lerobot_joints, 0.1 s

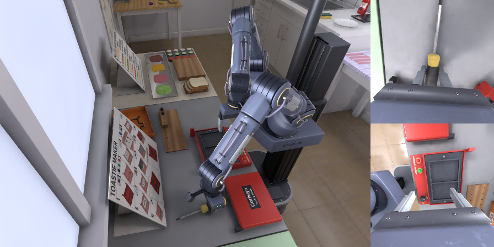R joints -49 50 11 85 -21 65 -20, 327 175 990, 0 0 -100, 100 0 0, 90. L joints 11 45 -27 81 0 51 -19, 483 439 848, -7 -1 -100, 16 -99 0, 32. Torso joints 524. Base. Camera 662 840 1691, -14 -71 -69, -98 20 -1
{"right_j1.pos": -49.4, "right_j2.pos": 49.8, "right_j3.pos": 11.2, "right_j4.pos": 85.1, "right_j5.pos": -21.3, "right_j6.pos": 64.7, "right_j7.pos": -19.9, "right_grip.pos": 82, "left_j1.pos": 10.7, "left_j2.pos": 45.2, "left_j3.pos": -26.9, "left_j4.pos": 80.7, "left_j5.pos": -0.3, "left_j6.pos": 50.8, "left_j7.pos": -19.0, "left_grip.pos": 29, "t1.pos": 524.2, "forward.pos": 0.0, "left.pos": 0.0, "turn_left.pos": 0.0}

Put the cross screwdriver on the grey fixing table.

{"right_j1.pos": -49.4, "right_j2.pos": 49.8, "right_j3.pos": 11.2, "right_j4.pos": 85.1, "right_j5.pos": -21.3, "right_j6.pos": 64.7, "right_j7.pos": -19.9, "right_grip.pos": 82, "left_j1.pos": 10.7, "left_j2.pos": 45.4, "left_j3.pos": -26.9, "left_j4.pos": 80.9, "left_j5.pos": -0.2, "left_j6.pos": 50.4, "left_j7.pos": -18.9, "left_grip.pos": 0, "t1.pos": 524.2, "forward.pos": -0.1, "left.pos": -0.1, "turn_left.pos": 0.0}
